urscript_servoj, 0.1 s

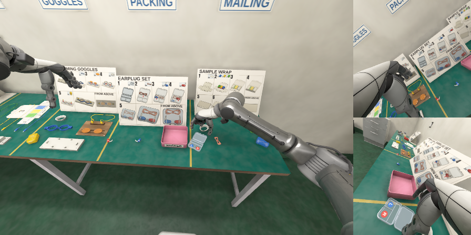R joints 45 41 -44 106 70 -67 -3, 623 -92 83, -9 5 -99, 45 89 0, 55, tips 11 3 134, 16 100 135, 7 47 80, -11 44 72. L joints 26 75 8 131 73 -98 44, 525 424 356, 0 0 -100, -100 0 0, 104, tips 9 10 133, 25 -112 135, 6 -113 135, -11 -113 131. Torso joints 673. Base. Head 3 43. Camera 137 6 627, 73 4 -68, 6 -100 0
servoj([0.7880, 0.7195, -0.7716, 1.8456, 1.2300, -1.1687, -0.0541]) # right
rq_move(121) # right
set_thumb([0.011, 0.003, 0.134]) # right
set_index([0.016, 0.100, 0.135]) # right
set_middle([0.007, 0.047, 0.080]) # right
set_ring([-0.011, 0.044, 0.072]) # right
servoj([0.4501, 1.3013, 0.1433, 2.2886, 1.2775, -1.7191, 0.7703]) # left
rq_move(0) # left
set_thumb([0.009, 0.010, 0.133]) # left
set_index([0.025, -0.112, 0.135]) # left
set_middle([0.006, -0.113, 0.135]) # left
set_ring([-0.011, -0.113, 0.131]) # left
set_torso([0.673])
set_base([0.000, 0.000, 0.0000])
set_head([0.0599, 0.7503])

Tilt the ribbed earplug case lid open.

servoj([0.8000, 0.6819, -0.7499, 1.6675, 1.3840, -1.1688, -0.1531]) # right
set_thumb([0.011, 0.002, 0.134]) # right
set_middle([0.007, 0.047, 0.081]) # right
servoj([0.4498, 1.3014, 0.1441, 2.2886, 1.2782, -1.7192, 0.7702]) # left
set_base([0.000, 0.000, 0.0004])
